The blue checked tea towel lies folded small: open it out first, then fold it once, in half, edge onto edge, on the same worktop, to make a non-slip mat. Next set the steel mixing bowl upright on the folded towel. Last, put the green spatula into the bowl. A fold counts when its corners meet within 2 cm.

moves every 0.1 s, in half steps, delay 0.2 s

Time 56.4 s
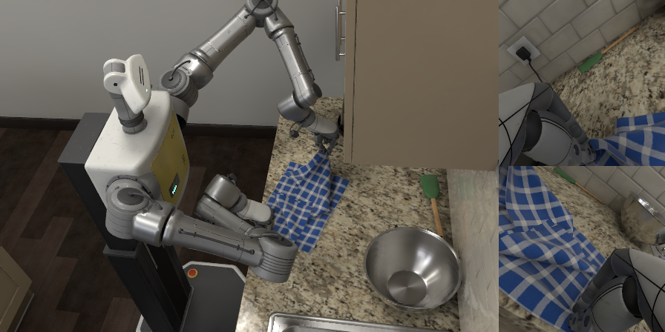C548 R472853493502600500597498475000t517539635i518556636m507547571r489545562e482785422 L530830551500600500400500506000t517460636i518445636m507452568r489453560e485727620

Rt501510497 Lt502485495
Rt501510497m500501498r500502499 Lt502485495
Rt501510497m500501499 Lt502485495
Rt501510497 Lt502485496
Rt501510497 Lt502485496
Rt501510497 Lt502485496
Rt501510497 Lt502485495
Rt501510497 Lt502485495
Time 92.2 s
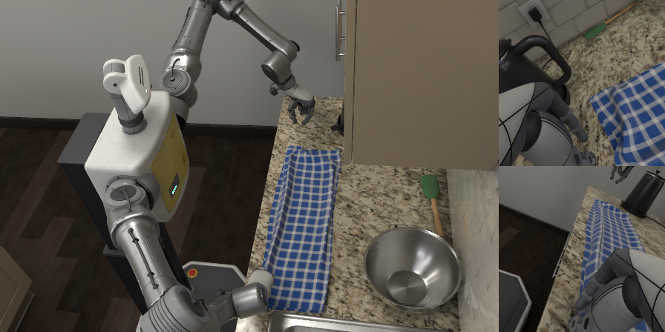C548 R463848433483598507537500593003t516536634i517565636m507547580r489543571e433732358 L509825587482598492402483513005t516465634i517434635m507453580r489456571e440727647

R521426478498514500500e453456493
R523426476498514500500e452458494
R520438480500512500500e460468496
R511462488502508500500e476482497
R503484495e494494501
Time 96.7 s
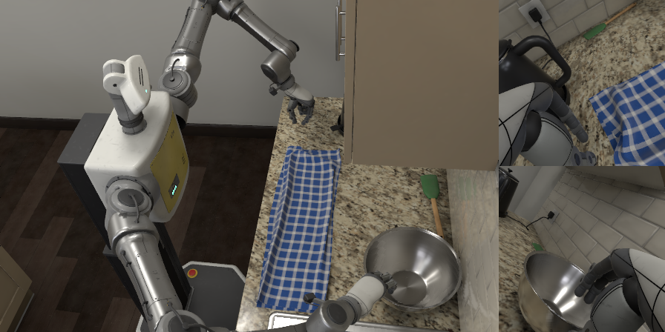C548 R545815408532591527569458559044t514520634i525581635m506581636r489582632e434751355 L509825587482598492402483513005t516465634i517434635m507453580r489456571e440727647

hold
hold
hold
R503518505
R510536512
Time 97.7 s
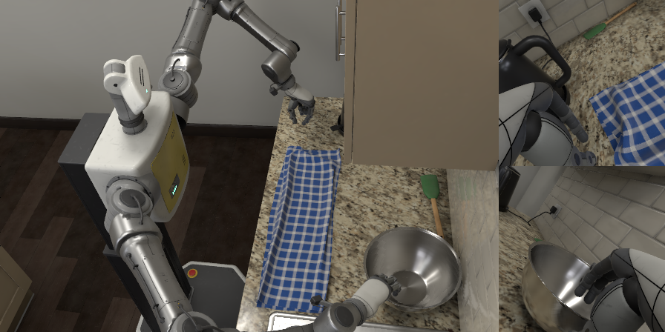C548 R549826411532591528569458559044t514520634i525581635m506581636r489582632e439760358 L509825587482598492402483513005t516465634i517434635m507453580r489456571e440727647

R508532510
R505518505
hold
hold
hold
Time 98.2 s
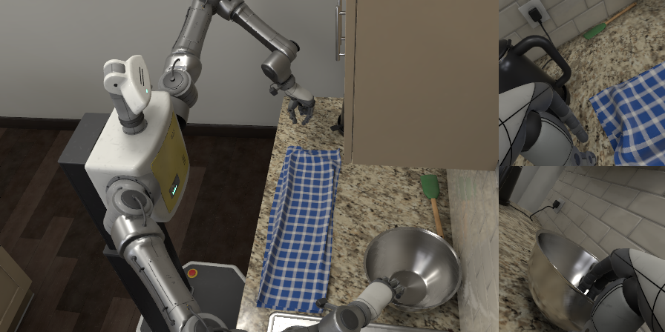C548 R552833414532591527569458559044t514520634i525581635m506581636r489582632e442767361 L509825587482598492402483513005t516465634i517434635m507453580r489456571e440727647

hold
hold
R496496499
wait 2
R496498499
hold
Rt500501500i500499500m500497499r500498500
Rt501504500i500496500m500494499r500495500
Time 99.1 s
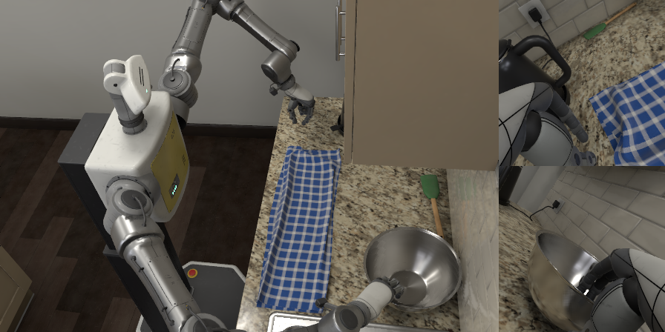C548 R552833413532591527569458559044t514520634i525581635m506581636r489582632e442766360 L509825587482598492402483513005t516465634i517434635m507453580r489456571e440727647

Rm500495500r500495500
Rt501504500i500496500m500496500r500495500
Rt500503500i500496500m500496500r500495500
Rt500503500i500496500m500495500r500494500
Rt500503500i500496500m500495500r500494500
Rt501503500i500496500m500495500r500494500
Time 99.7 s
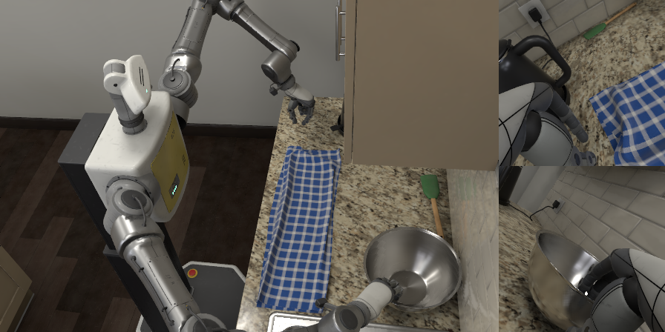C548 R552833413532591527569458559032t514525634i525575635m506573635r489574632e442766360 L509825587482598492402483513005t516465634i517434635m507453580r489456571e440727647

Rt501503500i500496500m500495500r500494500
Rt501503500i500496500m500495500r500494500
Rt501503500i500496500m500495500r500494500
Rt501504500i500496500m500495500r500500499
Ri500496500m500495500r500501499
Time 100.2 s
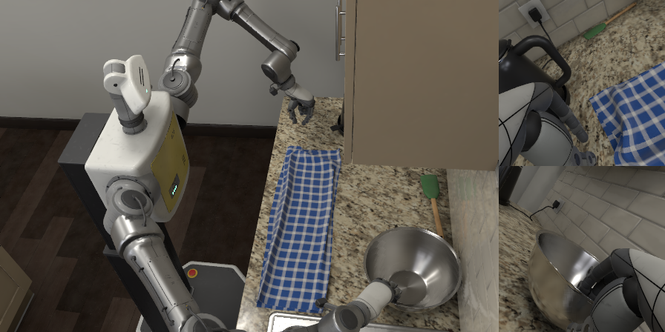C548 R552832413532591527569458559021t515530634i525569635m506565635r489566632e442766360 L509825587482598492402483513005t516465634i517434635m507453580r489456571e440727647

Rt501504500i500496500m500495500
Rt501504500i500496500m500500499
Rt500501500i500496500m500501499
Rt500499500i500495500
Ri500497500
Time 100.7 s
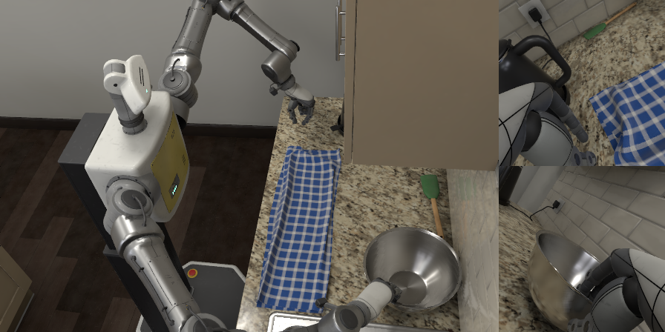C548 R552833413532591527569458559012t516534634i525563635m506562636r489566631e442766360 L509825587482598492402483513005t516465634i517434635m507453580r489456571e440727647

Rt501516496i498492497m500495498r500498499
Rt503531488i497485493m500491496r500496499
Rt503530488i497485493
Rt503529488i497484493m499490496
Rt503532486i497481492m499489496r500495498
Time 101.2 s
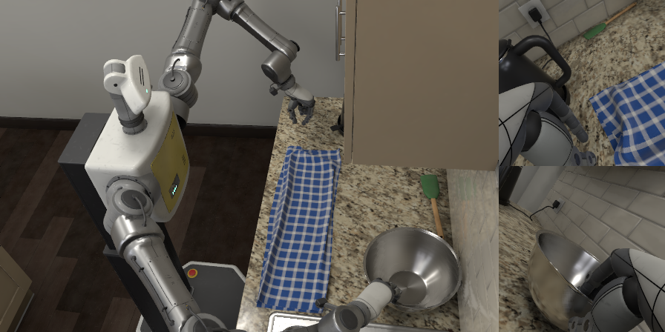C548 R552833413532591527569458559007t516537633i525560635m507561635r489565631e442766360 L509825587482598492402483513005t516465634i517434635m507453580r489456571e440727647

Rt504535483i497479490m499488495r500494498
Rt504538481i497478489m499487494
Rt504538481
Rt503532483i493480490m499488494r500495498
Rt503532484
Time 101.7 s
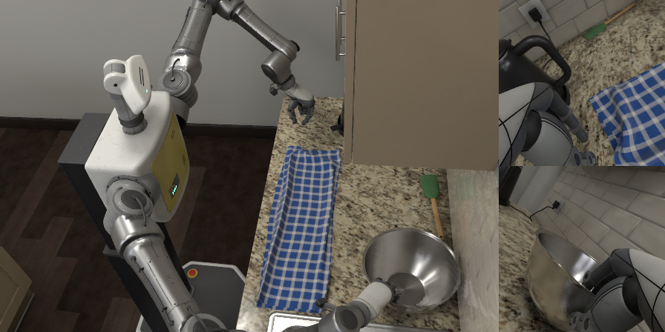C548 R552833413533590528569457559000t518543632i527557634m506559634r489563630e442767360 L509825587482598492402483513005t516465634i517434635m507453580r489456571e440727647

Rt502532484
R496496501500500500500t502532484 Lt500502500i500498500
R481480513508498491500t502531484i495479489 Lt499505500i499495500
R466460526516496483500t502531484
R452452537518494479500t502530484m500487493
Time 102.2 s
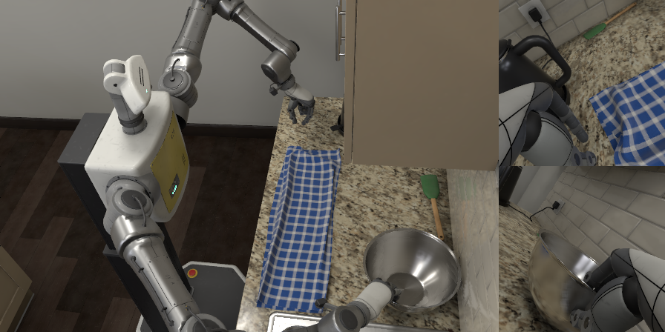C548 R551832414533590528568456559000t518544632i526557635m505559634r489562630e440768359 L509825587482598492402483513007t516466634i517433635m507453580r489456571e440727647

R446450544518492479500t501531484m500489494r500497499
R438464553513490486500t501531484
R437476559507490493500t501531484 L503498496
R436486563503488496500t501531484 L521496478500500498500
R436490565502488498500t500531484r500496499 L542490455503498495500
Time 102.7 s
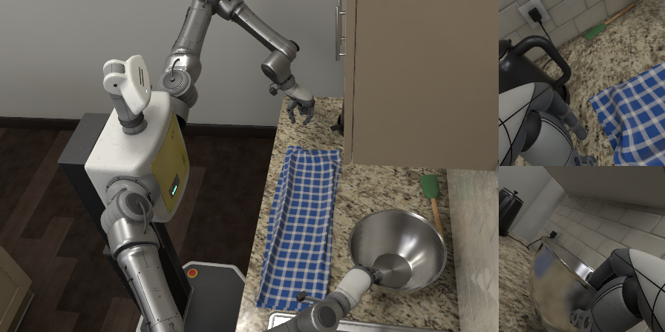C548 R539822426543581541558441556000t518544632i523557634m506558634r489561630e427776355 L509825587482598492402483513013t515470634i516429635m507453580r489456571e440727647

R438492563502488498500t500531484 L555486438504498493500
R436494563502488498500t500531484m500488493 L561486431504498493500e591490461
R434496562502488498500t500531484r500495498 L559486430502498492500e593492451
R434498564504488499500t499531484 L559484430502498490500e587490450
R434500564502488498500t499531484 L559484430504498491500
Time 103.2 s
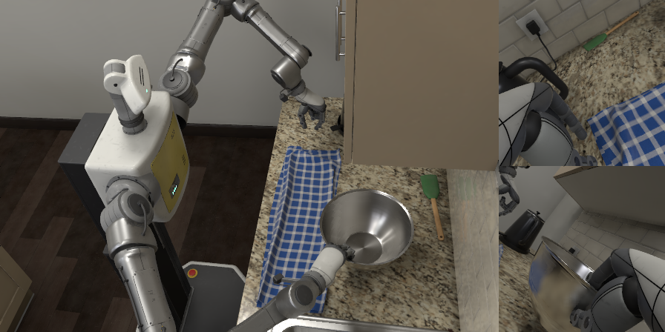C548 R523820443539581545551441562000t518544632i523557634m506558634r489560630e422778354 L522823574486599493402487512013t515470634i516429635m507453580r489456571e460725639

R436500565502488498500t499531484 L561484431504500493500
R436502565502488498500t499530484 L563488431502500492500
R436504565502488498500t498530484 L564494435502498492500
R439506561502488498500t498530484 L566500438502498490500
R444508556502490498500t498530484 L567504438502498490500e569508430
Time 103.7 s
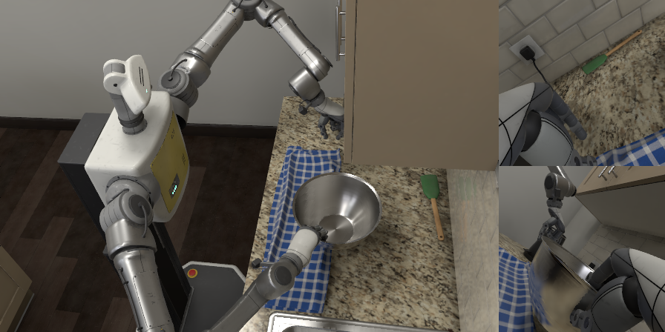C548 R507821460534580549545441567000t518544632i523557634m506557634r488560630e421784355 L539820555492600495401493511013t515470634i516429635m507453580r489456571e479725625

R457516542502492498500t497530484 L569508440502498490500
R470522529502494498500t497530484 L573510443502498492500
R480530518t497530485 L572514445502498492500
R485532513t497530485 L572516447502498490500
R488530510504498499500t496530485 L572516447502498490500
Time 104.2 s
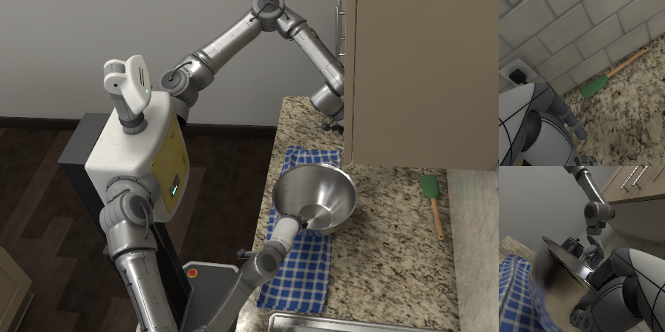C548 R496826472531580551541441570000t518544632i523557634m506557634r488560630e421791358 L558822540498600496400499509013t515470634i516429635m507453580r489456571e495728608

R488526508t496530485 L570514447502498492500
R493514505t496530485 L570514447502498492500
Rt496530485i497480490 L572514445502500490500
Rt495530485 L572514447502500490500
Rt495530485 L574516447502498490500
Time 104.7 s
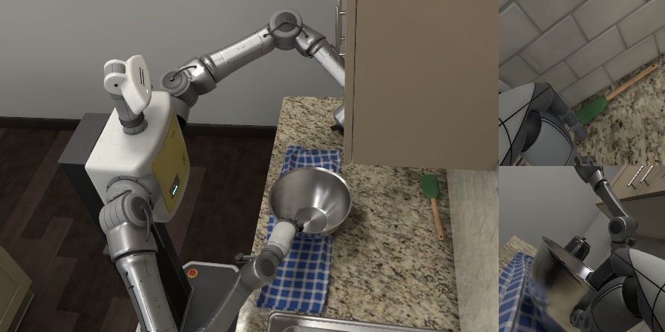C548 R494833474530580552540440569000t518543632i523557634m506557634r488560630e420797360 L577826525504600498400504507013t515470634i516429635m507453580r489456571e506736589

Rt495530485i496481491 L573524451500498492500
Rt495530485i495482491 L570534457500498492500
Rt495530485i496481490 L568544467
Rt494530485i497480490 L562550474
R495496503503498496500t494530485i495482491 L550544484
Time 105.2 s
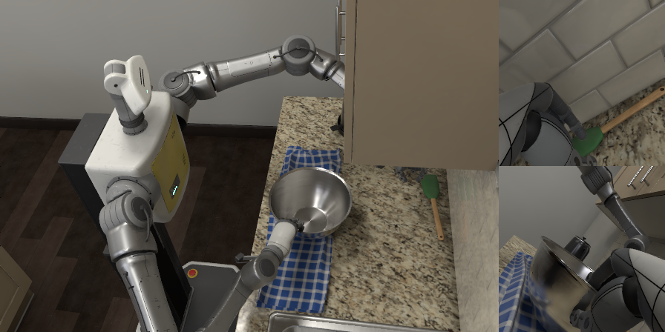C548 R494833473530580552540440569000t518543632i525557634m506557634r488560630e420797360 L596833511509600499401509506013t515470634i516429635m507453580r489456571e512750570

R498496502t494530485r500494497 L535530491
R498496502502500498500t494530485i496481491 L517514497
Rt493530485i497481490
Rt493530485
Rt493530485m500488493
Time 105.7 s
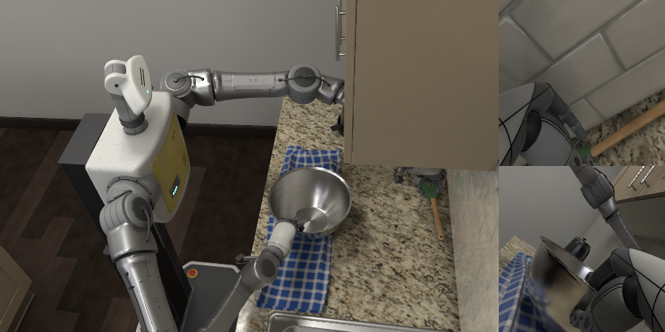C548 R494833474530580552540440569000t518543632i525557634m506557634r488560630e420797360 L607842507510600499401510506013t515470634i516429635m507453580r489456571e512760560

R498498502t493530485i498480490r501496498
Rt493530485
Rt493530485m498489494r500497499 L497498504
R497498504t493530485i497482491 L497496505
Rt493530485
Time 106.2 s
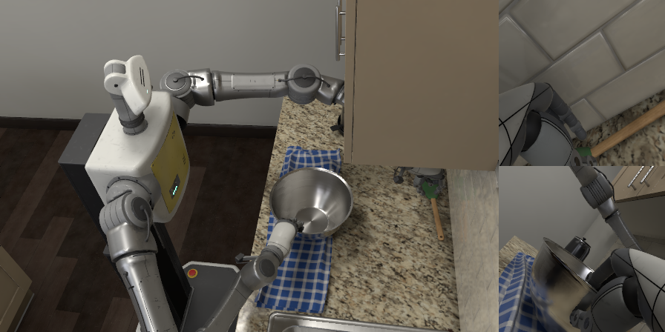C548 R494833474530580552540440569000t518543632i524556634m509557634r489560630e420797360 L607842507511599499401511506013t515470634i516429635m507453580r489456571e512760560

Rt493530485m497489493r500495498
Rt493530485i497481491
Rt493530485m497488493
R498498502500500500500t496516494i499490496m499494497r500498499
Rt500501500i499500500m501499500r500499500
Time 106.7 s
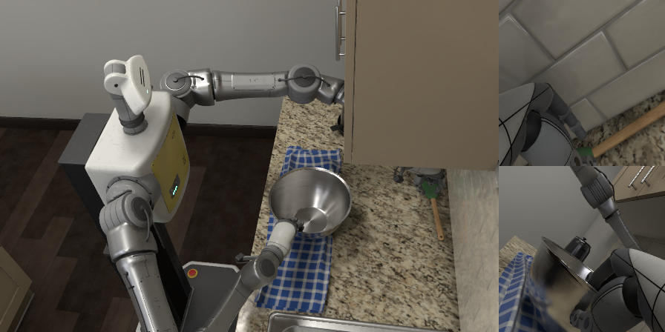C548 R494833474530580552540440569000t518543632i525557634m507557634r488560630e420797360 L607841508511599499401511506013t515470634i516429635m507453580r489456571e512760560

Rt500500499i498501500m503501500r500501500
Rt500500499
Ri499501499m501501499r500501499
Rt500501500m501501500r500501500
Rt500497500i500506500m501506500r500505500
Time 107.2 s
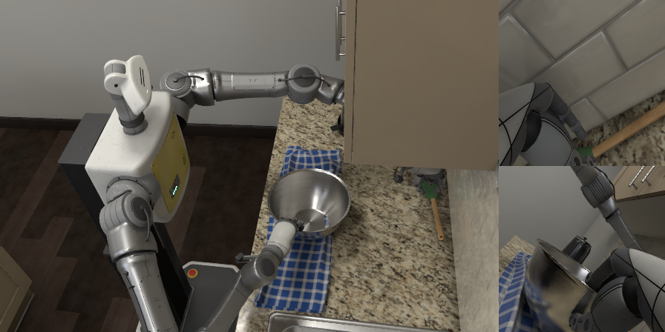C548 R494833474530580552540440570002t517540632i523558635m508559634r488562630e420797360 L607841508511599499401511506013t515470634i516429635m507453580r489456571e512760560

Rt498490501i501510501m500511500r500510501
R500498502t497484501i501514501m499512500r500512501
Rt497483501i501514501m500512501r500513501
Rt498489501i501511501m499511501r500510500
Rt499497501r500505500
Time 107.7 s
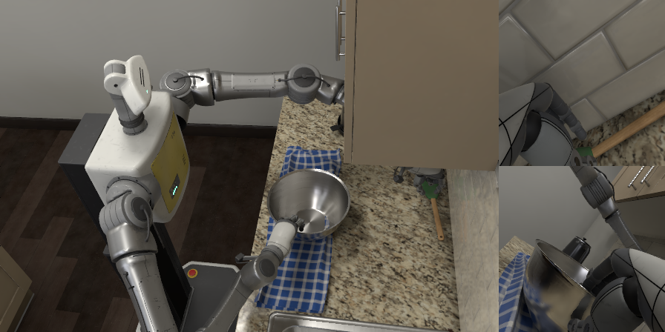C548 R494833474530580552540440569027t515528633i524571635m508571634r488573631e420797360 L607841508511599499401511506013t515470634i516429635m507453580r489456571e512760560

hold
Rm499501500
hold
hold
hold
hold
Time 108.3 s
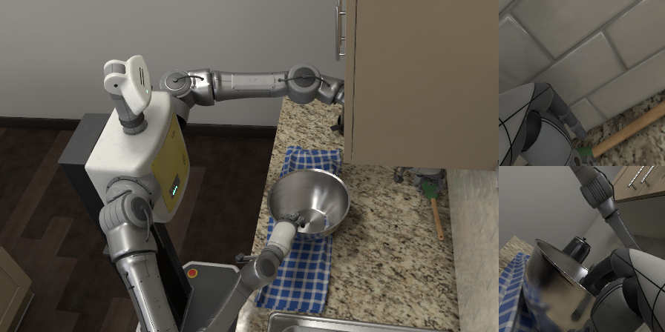C548 R494833474530580552540440569041t514522634i525579636m506580635r488580631e420797360 L607841508511599499401511506013t515470634i516429635m507453580r489456571e512760560

R495482497
R490456488
R486428479 L500506500
R481410474 L509520496501500496500
R482402468 L513532495499500494500
R483404462 L513532495499500494500
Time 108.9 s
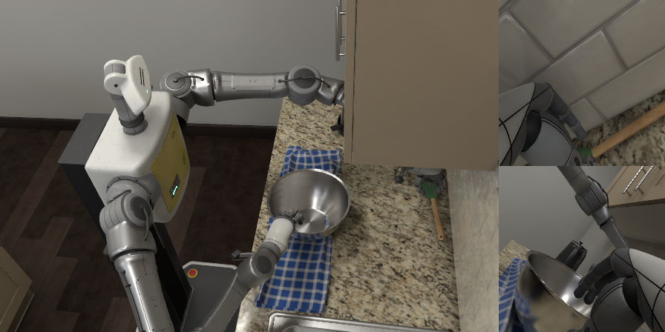C548 R492820470530580552540440569041t514522634i525579636m506580635r488580631e418786355 L608843507511599500401511506013t515470634i516429635m507453580r489456571e512763558

R486422446498502502500 L508528500
R491448423493504505500 L502524500
R495472405491506506500 L498522502
R496486399491508506500 L496518501
R498494400491508506500 L496514501
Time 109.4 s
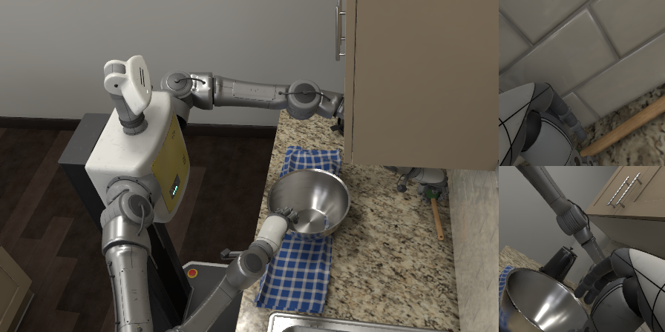C548 R489803452529583548543444571041t514522634i525579636m506580635r488580631e407759347 L611851506514599499401514506013t515470634i516429635m507453580r489456571e511771552

R500496400491508506500
R500496410491508506500
R500496429491506506500
R501498453
R500500480
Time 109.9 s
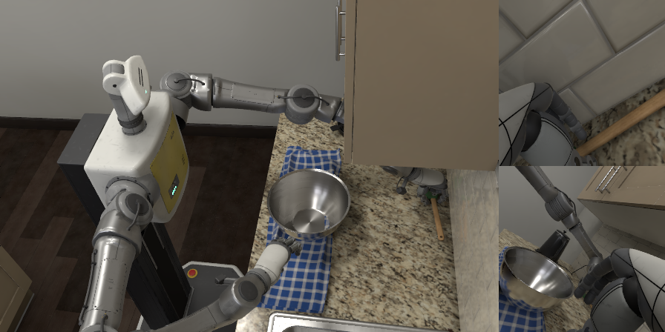C548 R488802428528587540551452571041t514522634i525579636m506580635r488580631e394741347 L611852506514599499401514506012t515470634i516429635m507453580r489456571e510773551

hold
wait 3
Lt500501501
R501498504
hold
hold
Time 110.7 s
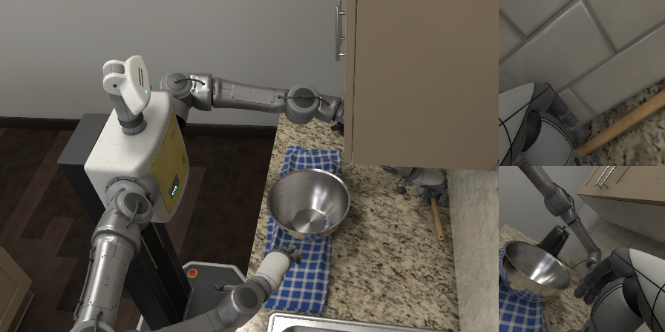C548 R488802425527588539551453572041t514522634i525579636m506580635r488580631e393739348 L611852506514599499401514506012t515470634i516429635m507453580r489456571e510773551

hold
L497504504501500504500t500496500i500504500
L495502503500500508500t501494500i500505500
L495502503500500510500i500505500
L495500503500500508500t501494500i501506500
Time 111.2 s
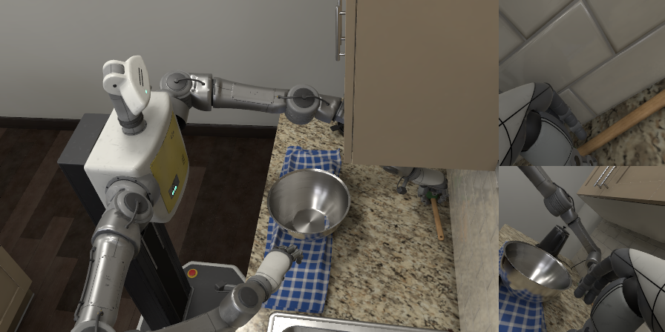C548 R489802425527588539551453572041t514522634i525579636m506580635r488580631e393739348 L611852506511599500401511506011t515469635i516431636m507453580r489456571e510774549

Lt501495500i500501500
L493498503t501495500
Lt501496499i501505499
Lt501493497i502511497m500500498r500500498
Lt501493497i502512497m500500496r500500497
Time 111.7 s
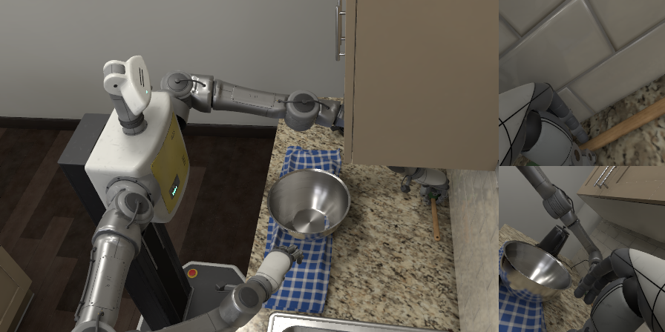C548 R489802425527588539551453572041t514522634i525579636m506580635r488580631e393739348 L611853506506600500400506506002t516462635i517434636m507453580r489456571e509775547

Lt500492497r500500497
Lt500494498i501508497m500500497r500500497
Lt500494498m500500497r500500497
L493496503t500494498m500500497
L491488502t501493498i501507498m500500497r500499498
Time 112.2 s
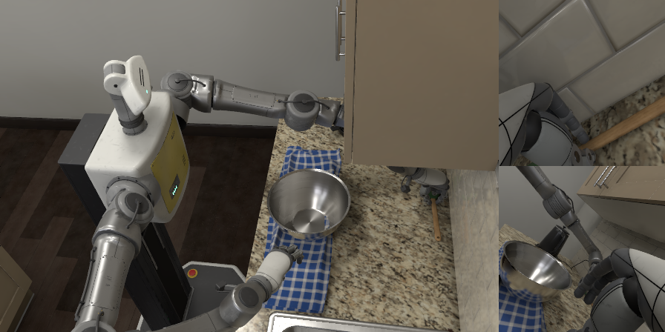C548 R489802425527588539551453572041t514522634i525579636m506580635r488580631e393739348 L611853506507600500400507506002t516462634i517436636m507453576r489456567e509775547

L489476504
L487470505t500493498
L485468505t500497499i500502499
L478462506t499497499i500503499m500500499r500499499
L472454507t499503502i499497502m500500508r500501507
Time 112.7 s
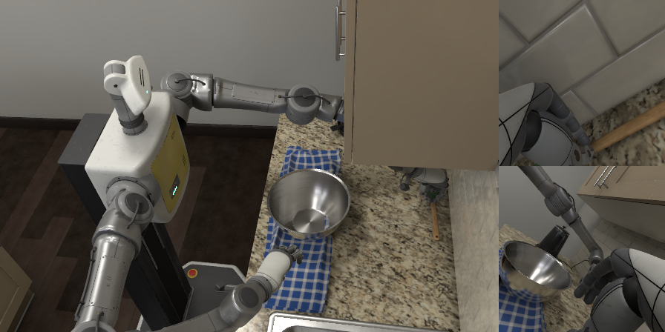C548 R489802425527588539551453572041t514522634i525579636m506580635r488580631e393739348 L610849506507600500400507506000t518457633i518442634m507453572r489455565e511769552

L470448508t500501502i500498502
L468452508500500502500i500500502
L478470508t500496500i500504500
L489486504t500497500
Lt501495499i501505498m500500499r500500499
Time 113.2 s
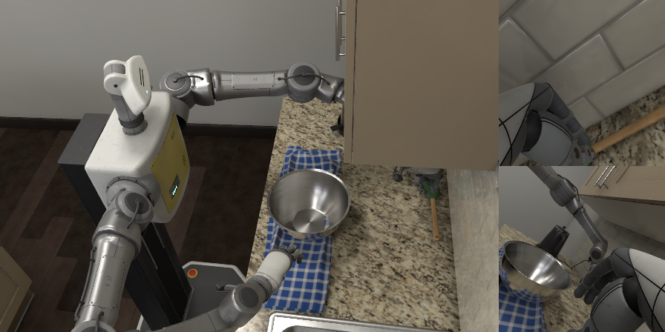C548 R489802425527588539551453572041t514522634i525579636m506580635r488580631e393739348 L603838508507600500400507506000t517458634i518441636m507453580r489456571e512757563

Lt501491497i502509497m500500497r500500497
Lt501490496i502510496m500500496
L497498504t500496499i500504499r500500497
L505510503500504500500t500500499i500501499m500500499r500500499
L516524499498508498500t499506500i499494500m500500502r500500501
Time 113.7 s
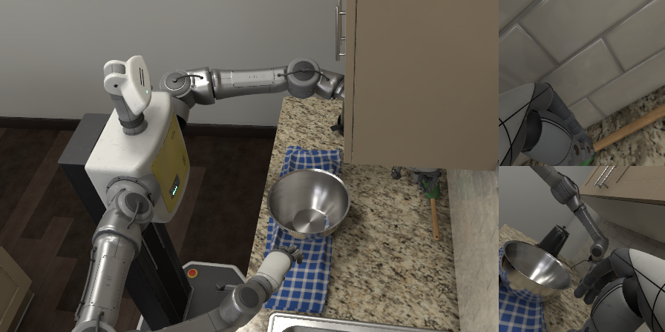C548 R489802425527588539551453572041t514522634i525579636m506580635r488580631e393739348 L603838508506600500400506506000t518455634i518443635m507453577r489456569e512757563

L523536496498510498500t498512500i499488500m500500504r500500503
L525536497498512498500r500500503
L518534500498510498500t499508500i499492500
L512530500
L506524501500502498500
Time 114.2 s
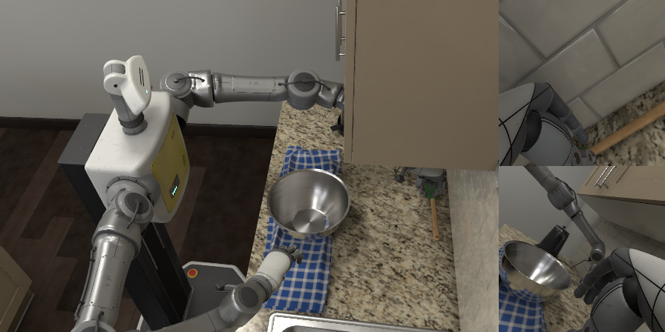C548 R489802425527588539551453572041t514522634i525579636m506580635r488580631e393739348 L608845507506600499401507514008t516466634i517432635m507453580r489456571e511769556

L502522502500502498500
L500520502
L498520502
L498510502
L495502503
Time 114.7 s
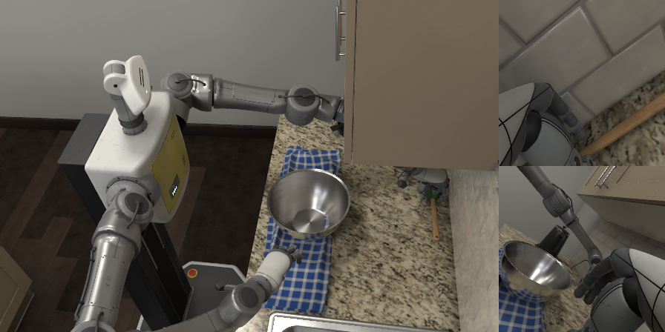C548 R489802425527588539551453572041t514522634i525579636m506580635r488580631e393739348 L611852506507600499402507516011t515468634i517430635m507453580r489456571e509776550

L493500503
hold
hold
Lt500497500i500503500
Lt500496500i500504500
hold
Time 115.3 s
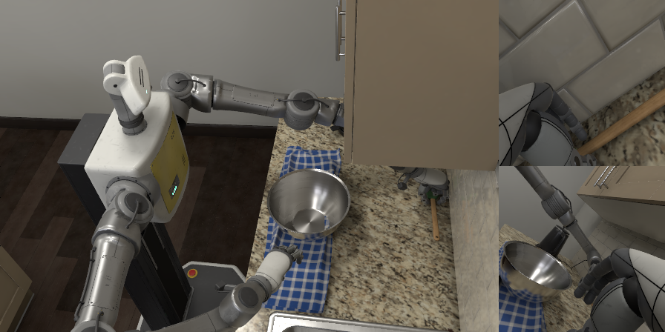C548 R489802425527588539551453572041t514522634i525579636m506580635r488580631e393739348 L611853506507600499402508516010t516468634i517431635m507453580r489456571e509777549

Lt500496500i500504500
Li500504500
Lt501496500
Lt500498500i500501500
Lt501496499i501504499m500500499r500500499
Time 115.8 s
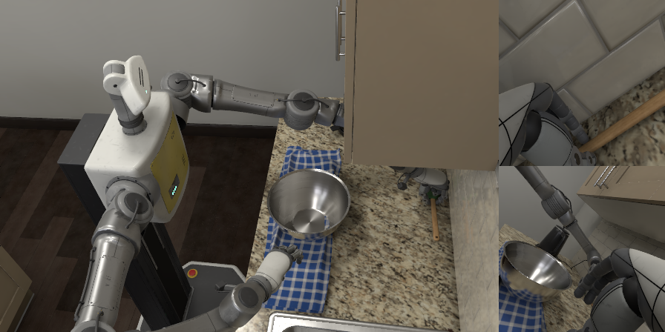C548 R489802425527588539551453572041t514522634i525579636m506580635r488580631e393739348 L611853506507600499402508516004t516465634i517436636m507453580r489456571e509777549

Lt500495498i501505498m500500496r500500497
Lt501493498i501507498
Lt501494499m500500497r500500497
Li501505499m500500497r500500497
L487498504m500500497r500500497
L478498506m500500497r500499497
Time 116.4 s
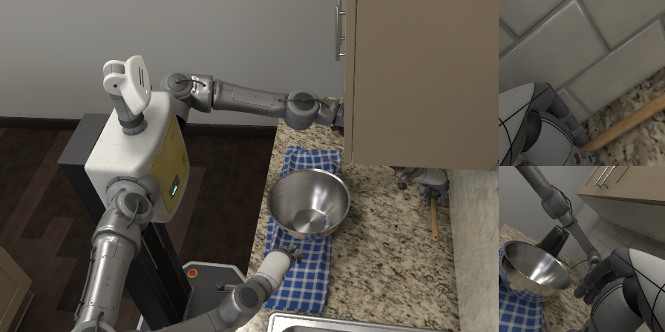C548 R489802425527588539551453572041t514522634i525579636m506580635r488580631e393739348 L611853506507600499402508516003t516464634i517438635m507452576r489456567e509777549

L470498506
L465498509
L464498509
L465500509
L468500508
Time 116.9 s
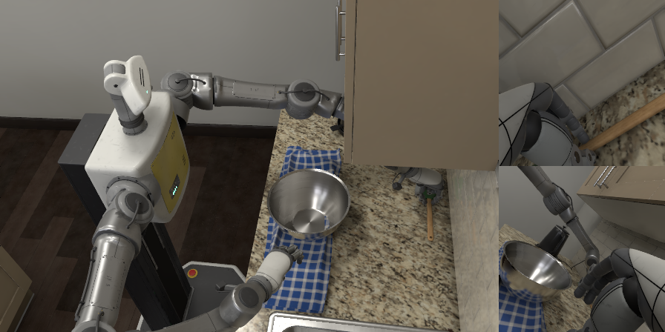C548 R489802425527588539551453572041t514522634i525579636m506580635r488580631e393739348 L606853507508600499402508516002t516463634i518436636m507452573r489455564e511770560

L470500508
L476500507
hold
hold
hold
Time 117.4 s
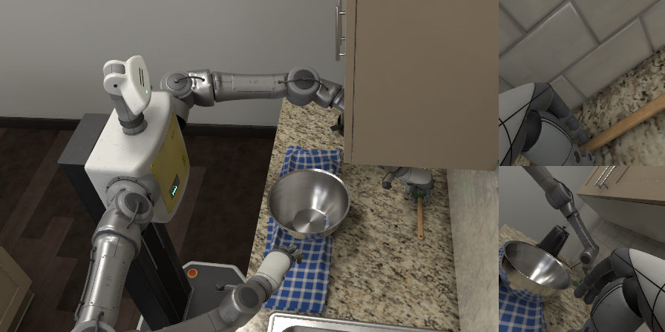C548 R489802425527588539551453572041t514522634i525579636m506580635r488580631e393739348 L600853509508600499402508516002t516462634i518436636m507452573r489455564e511765565

Lt500498499i500504499m500500499
Lt500499500i500501500m500500499
Lt500501500i500499500m500500501
Lm500500501
Lt500501500i500499500
Lt500502500
Lt499505500i499496500
Lt499508500i499494499m500500502r500501503
Lt499509500i499494499m500501504r500501505
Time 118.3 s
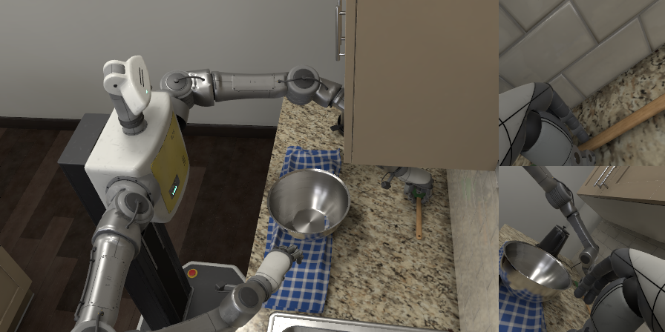C548 R489802425527588539551453572041t514522634i525579636m506580635r488580631e393739348 L599853509508600499402508516005t516464634i517433636m507452573r489455564e511765565

Lt498509500i499497499m500502504r500501506
L498494502t499507501i499500500m499501504
L498482502501502504500i500501500r500500502
L500472502500504508500t500501501r500500501
L500464502500506510500t500496500m500499502
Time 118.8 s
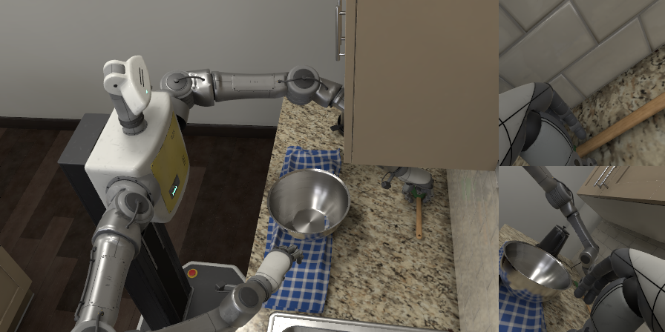C548 R489802425527588539551453572041t514522634i525579636m506580635r488580631e393739348 L599852509506600499402506517017t514474634i516428635m507454579r489456570e511765565

L498470502500504510500t501495500i500501500
L498480502
hold
hold
hold
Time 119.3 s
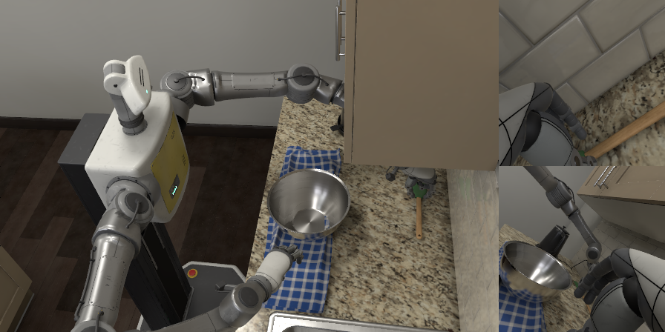C548 R489802425527588539551453572041t514522634i525579636m506580635r488580631e393739348 L600846509500600499402500519012t515469634i517429635m507453580r489456571e511764566

Li500499500
Lt499507501i499491502
Lt497521502i499476502
Lt495533500i500467500
Lt495533498i501470497
Li501482497
hold
